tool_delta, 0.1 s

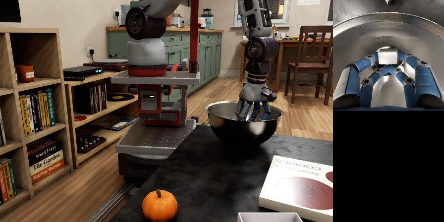R 279 294 873, -4 99 10, -92 1 -39, 33, tips 19 -25 146, 18 24 146, -18 3 146, -18 -6 145. Base. Camera 827, 0 27 96, 100 0 0

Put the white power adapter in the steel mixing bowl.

R501499508500500500485t500533485i500452471m500457463r500542466 B500500500
